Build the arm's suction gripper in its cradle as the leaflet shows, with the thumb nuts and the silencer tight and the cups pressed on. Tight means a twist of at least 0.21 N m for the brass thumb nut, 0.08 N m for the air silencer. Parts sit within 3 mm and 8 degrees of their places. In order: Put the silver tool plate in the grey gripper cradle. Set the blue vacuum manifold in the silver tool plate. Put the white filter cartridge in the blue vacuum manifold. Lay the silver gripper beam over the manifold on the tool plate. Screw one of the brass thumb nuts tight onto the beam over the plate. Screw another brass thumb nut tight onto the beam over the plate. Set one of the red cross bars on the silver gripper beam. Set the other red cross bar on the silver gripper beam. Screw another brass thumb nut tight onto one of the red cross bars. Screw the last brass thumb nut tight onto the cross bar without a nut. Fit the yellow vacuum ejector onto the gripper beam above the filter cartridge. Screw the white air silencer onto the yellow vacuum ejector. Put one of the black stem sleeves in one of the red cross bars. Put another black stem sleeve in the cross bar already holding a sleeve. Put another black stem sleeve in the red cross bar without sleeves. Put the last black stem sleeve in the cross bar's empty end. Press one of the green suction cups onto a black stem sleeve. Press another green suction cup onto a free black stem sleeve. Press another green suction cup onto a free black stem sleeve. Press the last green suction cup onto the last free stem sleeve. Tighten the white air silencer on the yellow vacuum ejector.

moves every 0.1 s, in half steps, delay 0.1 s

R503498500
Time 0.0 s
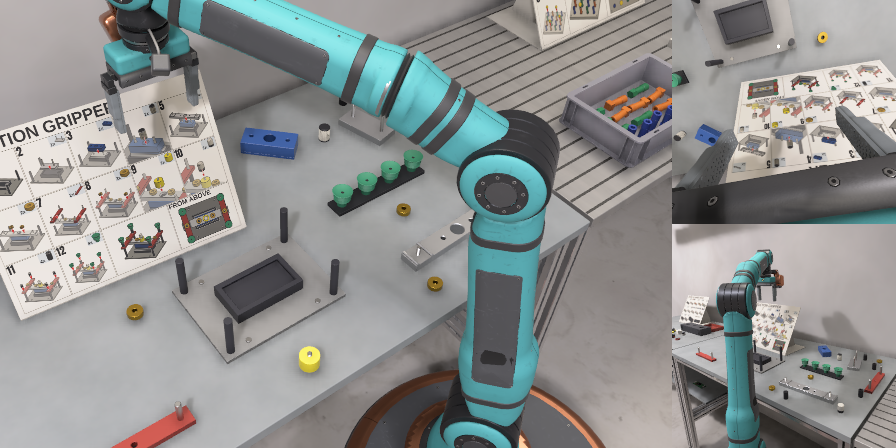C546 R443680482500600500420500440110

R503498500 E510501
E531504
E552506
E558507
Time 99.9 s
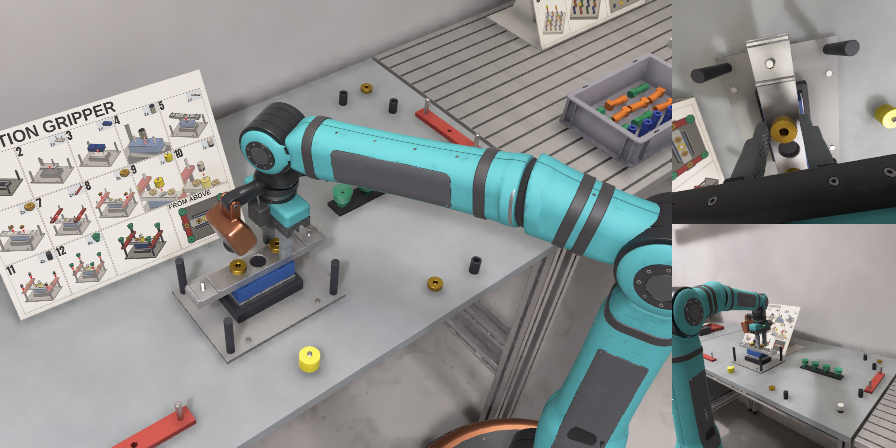C546 R488734465500600500572500431034

R502498499500356500500
R502498499500356500500
R502498500500356500500
R502498500500356500500
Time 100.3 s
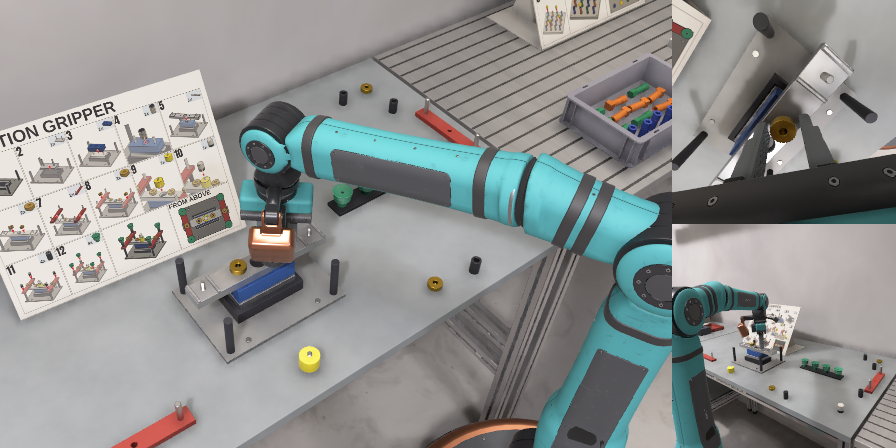C546 R488734465500600500599500517034

R502498499500382500500
R503498499500426500500
hold
hold
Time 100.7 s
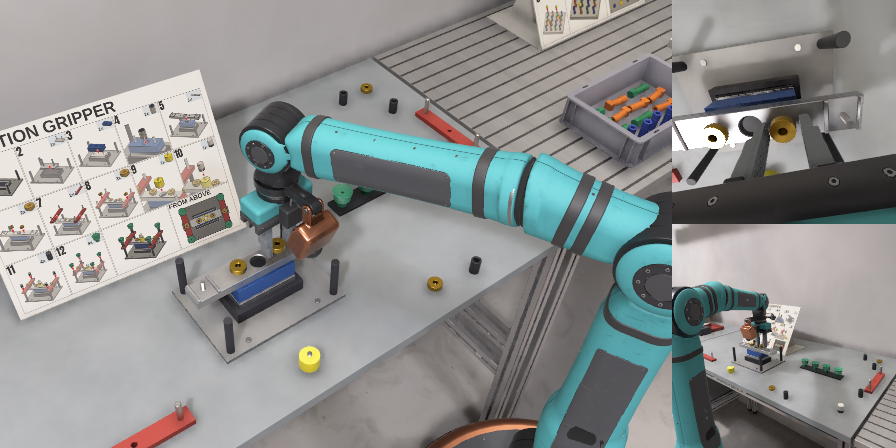C546 R488734465500600500572500569034

hold
hold
R501498499500500500481
hold
hold
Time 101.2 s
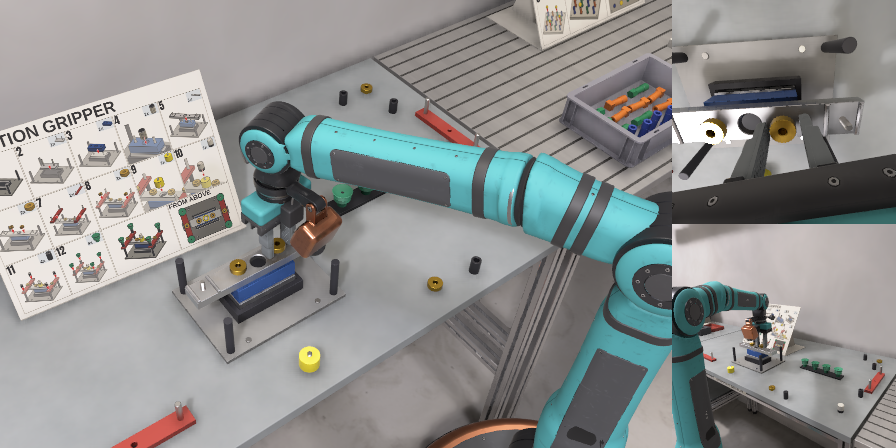C546 R488734465500600499569500572027

hold
R503498500500508500500
R503498500500546500500
R503498500500590500500
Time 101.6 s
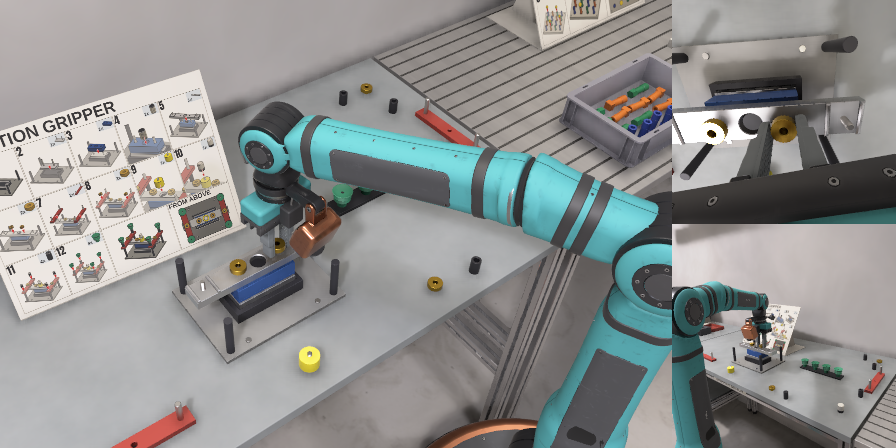C546 R488734465500600499571500571026

R503498500500624500500
R503498499500640500500
R502498501500644500500
R504498501500646500500
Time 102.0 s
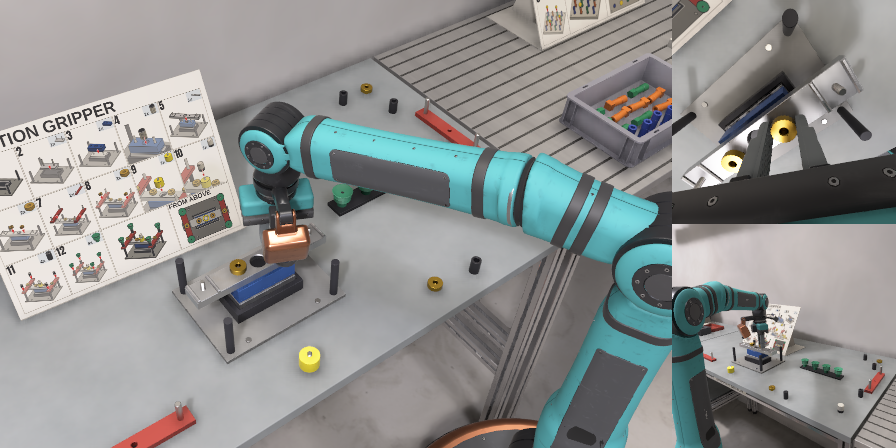C546 R488734465500600499600500500026

R504498500500646500500
R504498501500646500500
R503498501500644500500
R503498500500644500500
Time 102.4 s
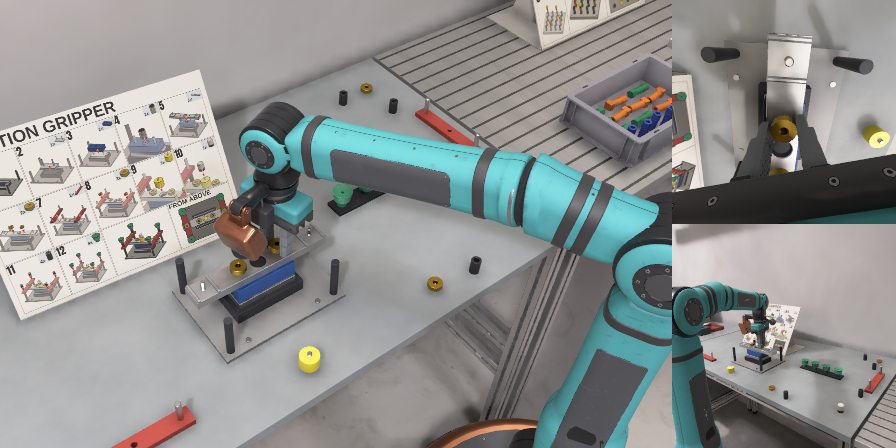C546 R488734465500600499567500426026

R503498500500644500500
R504498500500646500500
R504498501500646500500
R504498500500644500500
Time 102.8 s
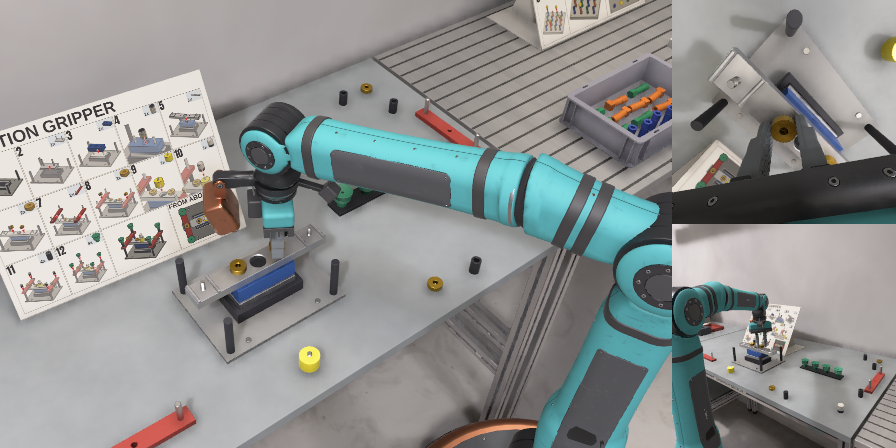C546 R488734465500600500490500400026

R504498500500644500500
R504498499500644500500
R504498500500644500500
R503498500500644500500
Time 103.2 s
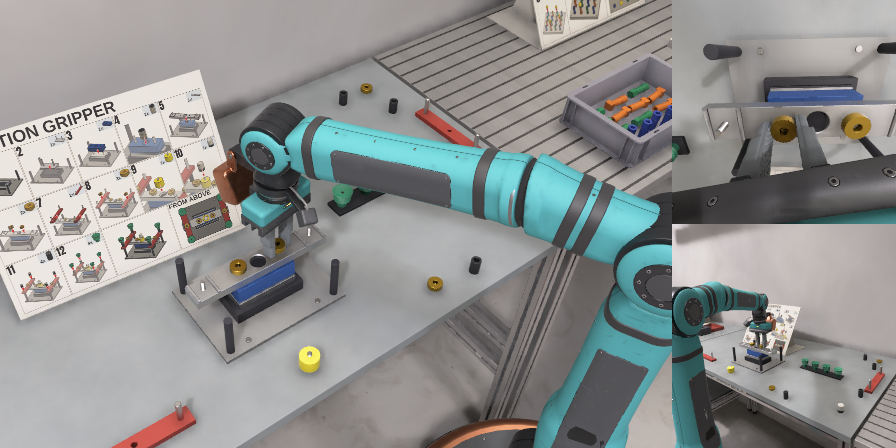C546 R488734465500600500427500432026

R503498500500644500500
R503498499500644500500
R504498499500644500500
R504498500500644500500
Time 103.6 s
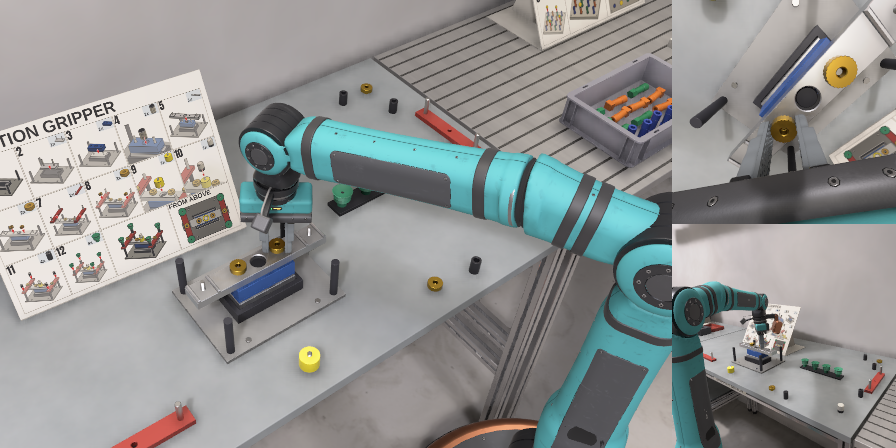C546 R488734465500600501402500519026

R504498499500644500500
R502498499500644500500
R503498501500644500500
R503498500500644500500
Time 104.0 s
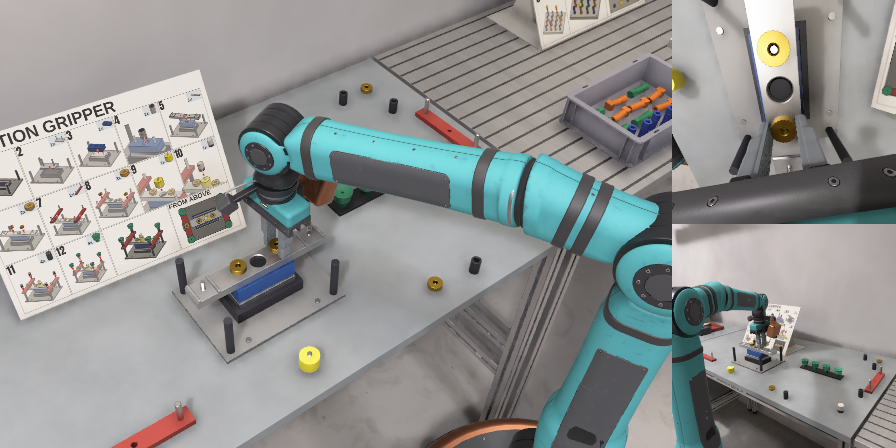C546 R488734465501600500439500579026

R503498499500644500500
R502498501500636500500
R502498500500598502500
R502498500500554502500
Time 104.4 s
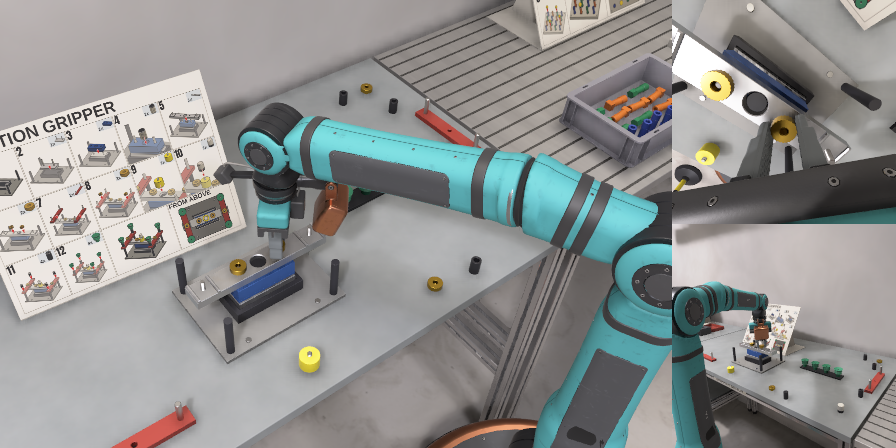C546 R488734465501600500515500599026

hold
hold
hold
hold
R503498501500500500510
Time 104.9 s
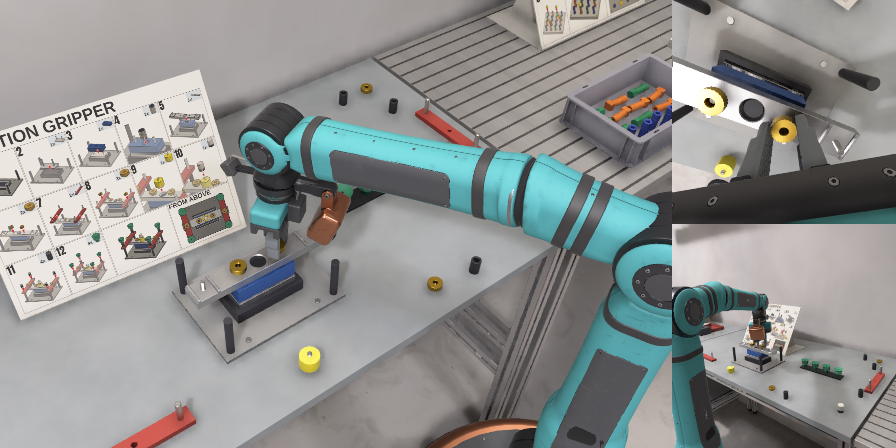C546 R488734465500600500529500596026

R503498501500500500508
hold
hold
R501496497500476500500
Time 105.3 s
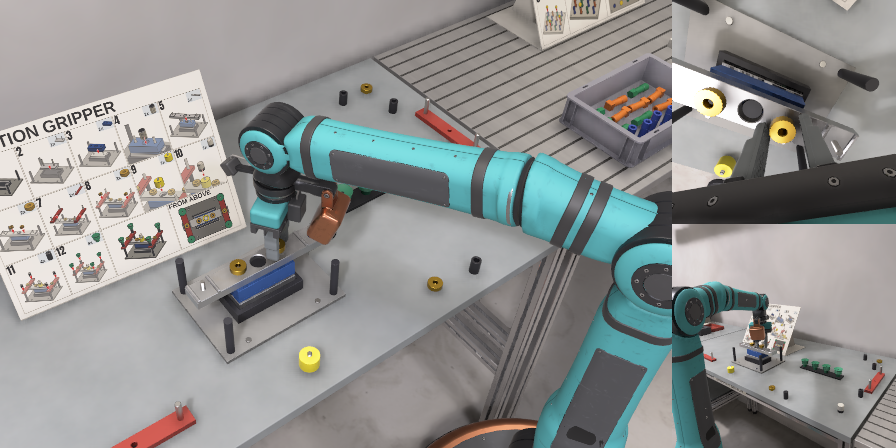C546 R488734465501600500529500596034

R501496497500432500500
R502496499500390500500
R502498500502366502500
R502498500502358502500
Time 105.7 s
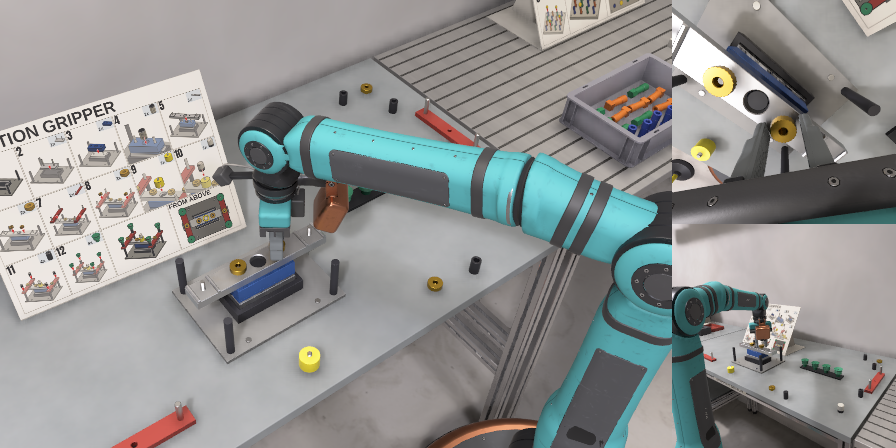C546 R488734465501600500480500598034

R502498498502356500500
R503498499500356500500
R503498500500356500500
R503498500500356500500
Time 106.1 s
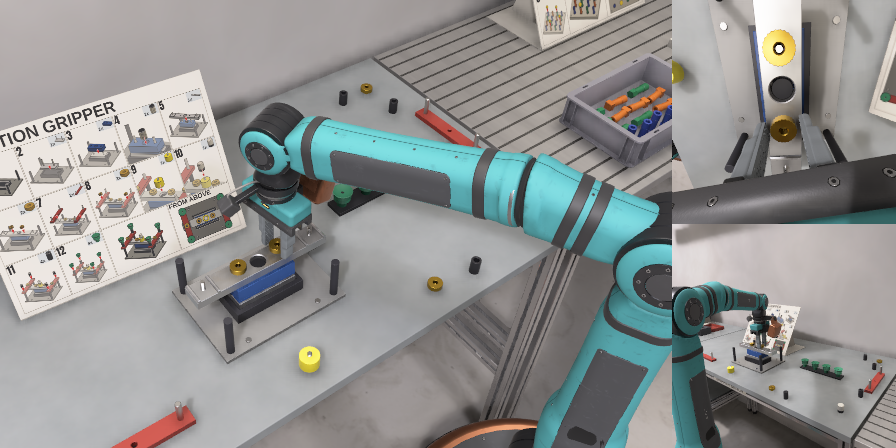C546 R488734465500600500414500551034

R502498499500356500500
R501498497500356500500
R502498498500356502500
R502496498500356502500
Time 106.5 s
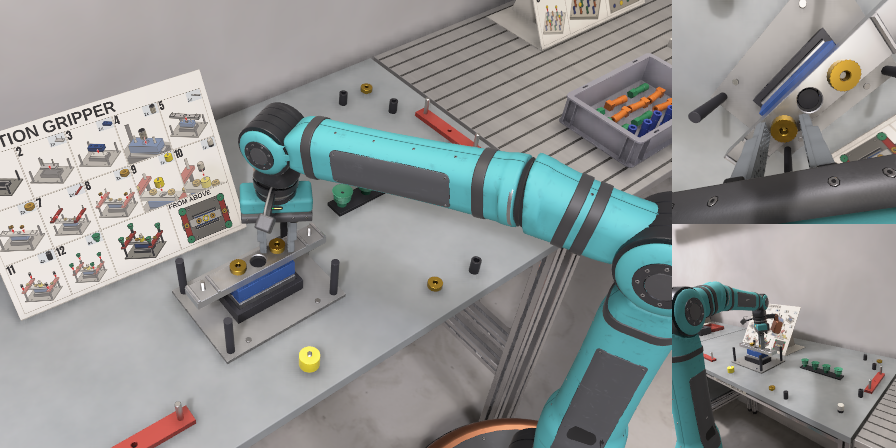C546 R488734465500600500402500481034

R504496499499356502500
R503498499500356500500
R503498500500356500500
R502498499500356500500
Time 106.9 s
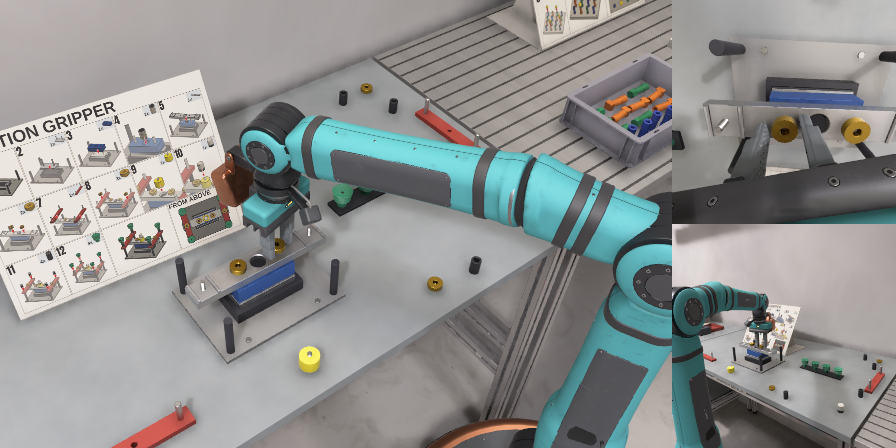C546 R488734465500600500457500410034

R502498499501356502500
R502498500500356502500
R502498500500356500500
R502498500500356500500
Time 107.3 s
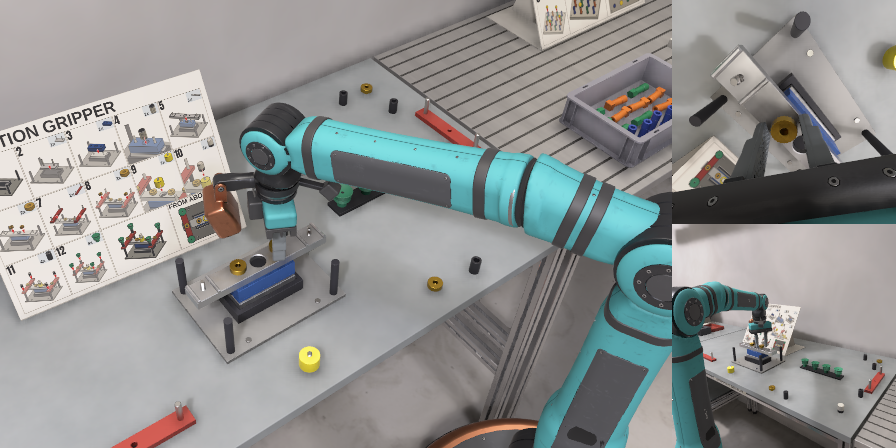C546 R488734465500600500538500407034

R503498499500356500500
R503498499500356500500
R503496500500356500500
R502498499499356498500
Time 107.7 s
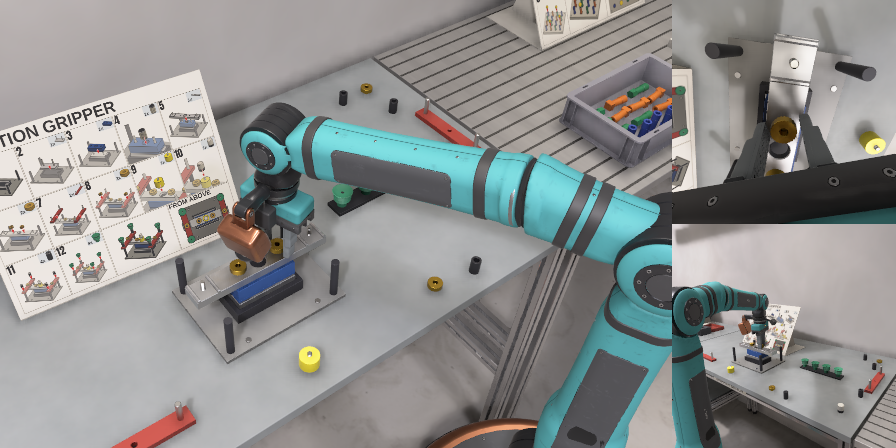C546 R488734465500600500590500456034

R502498499499356498500
R502498500500356500500
R502496500500356500500
R502496499500382500500
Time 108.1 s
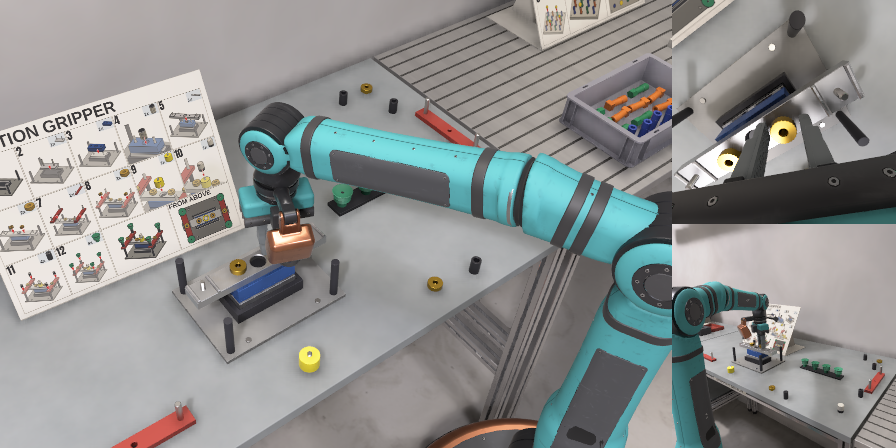C546 R488734465500600500589500546034

R503498499500426500500
hold
hold
hold
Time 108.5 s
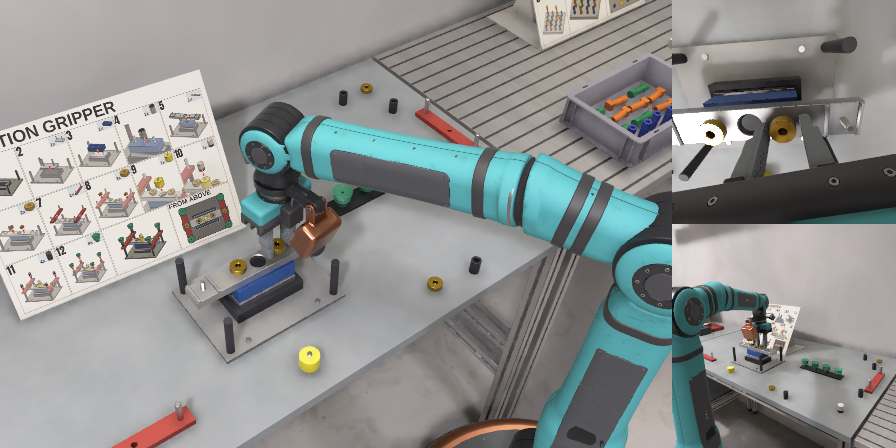C546 R488734465500600500569500572034

hold
R501498499500500500481
hold
hold
hold
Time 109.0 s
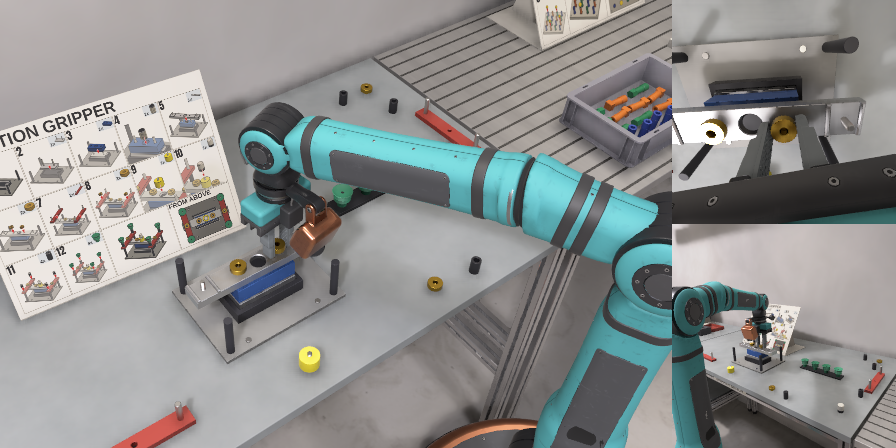C546 R488734465500600500569500572027

R503498500500508500500
R503498500500546500500
R503498500500590500500
R503498500500624500500
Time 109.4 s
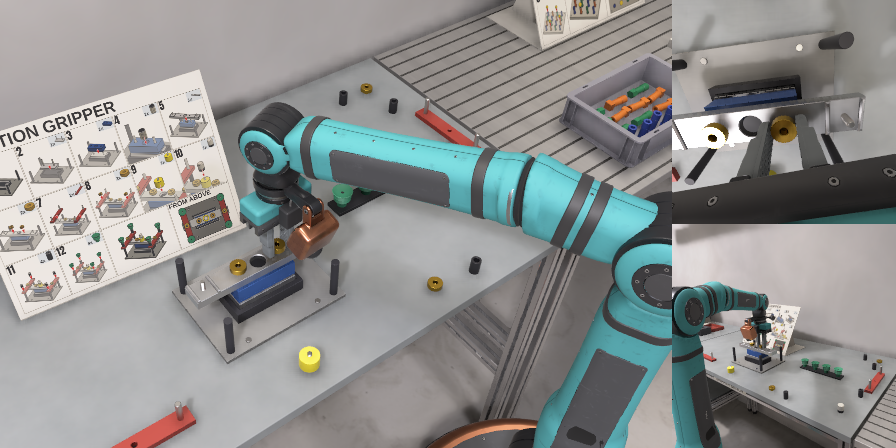C546 R488734465500600499578500563027

R503498499500640500500
R502498501500644500500
R504498501500646500500
R504498500500646500500
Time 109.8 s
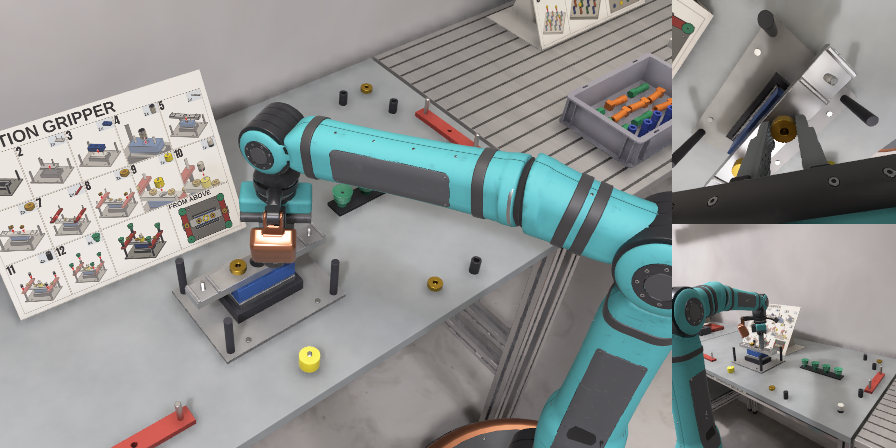C546 R488734465500600499599500490027

R504498499500644500500
R503498501500644500500
R503498500500644500500
R503498500500646500500
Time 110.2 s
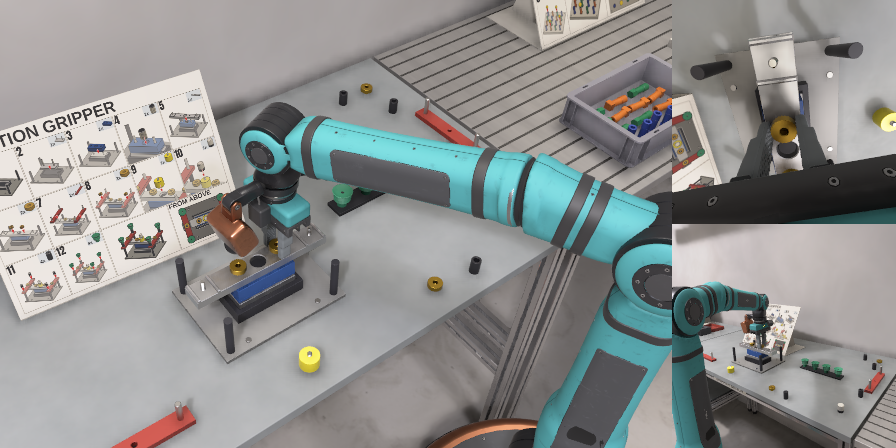C546 R488734465500600499559499420027

R503498499500646500500
R504498501500644500500
R504498500500644500500
R504498500500644500500
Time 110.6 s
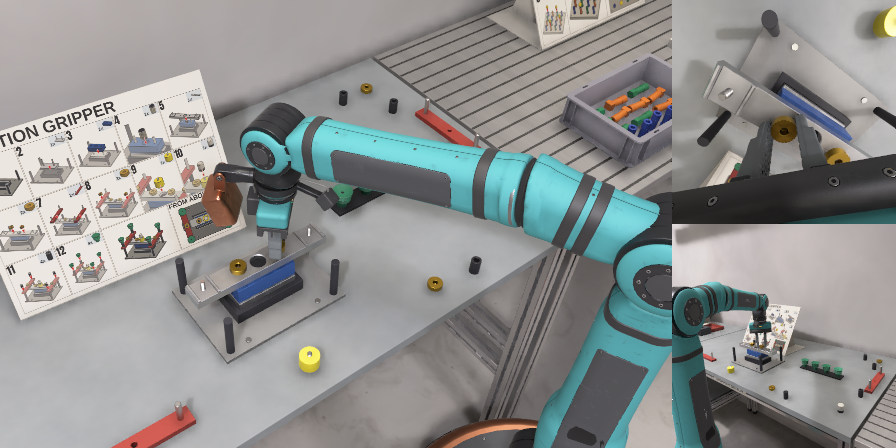C546 R488734465499600500480499402027

R504498501500644500500
R503498501500644500500
R503498500500644500500
R503498500500644500500
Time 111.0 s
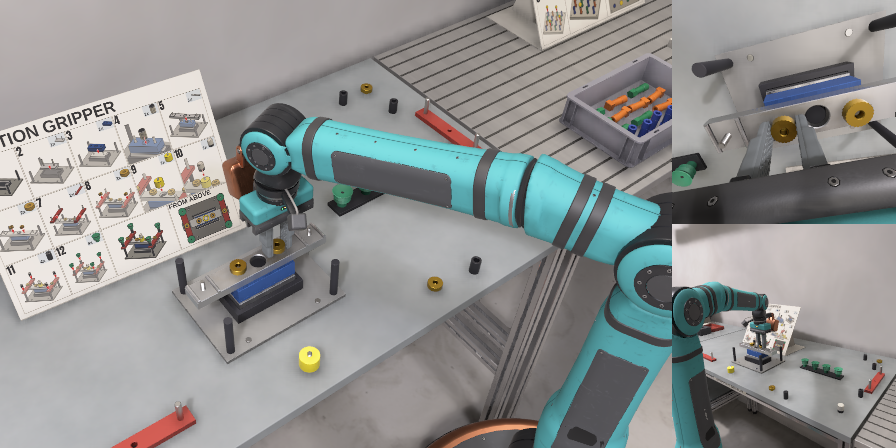C546 R488734465499600500414500449027

R503498499500644500500
R504498501498644500500
R504498500498644500500
R504498499500644500500
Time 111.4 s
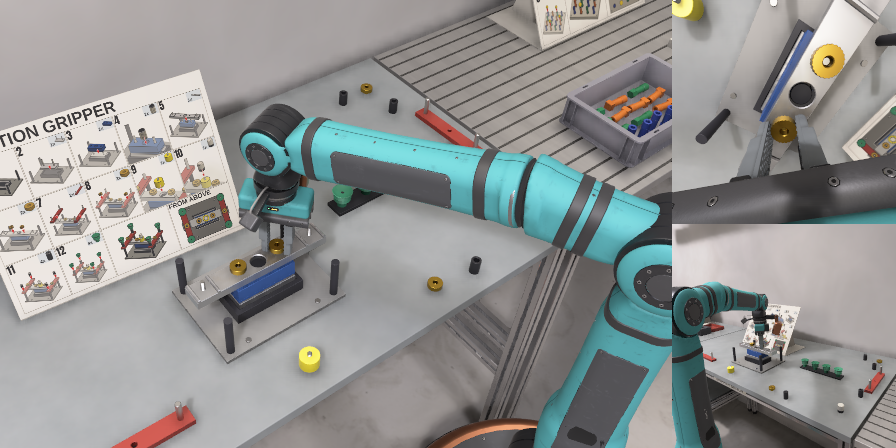C546 R488735465500600500408500539027

R503498501500644500500
R503498501500644500500
R503498500500644500500
R503498499500644500500
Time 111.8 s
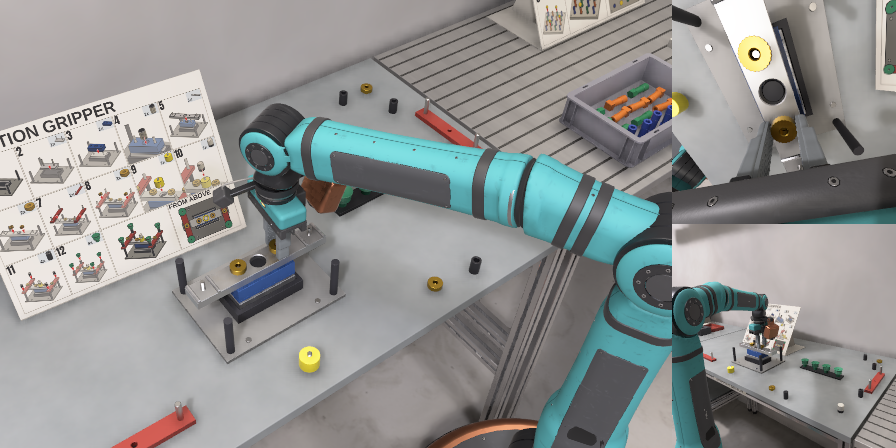C546 R488735465500600500466500594027

R504498501500636500500
R504498501500598500500
R504498500500554500500
hold
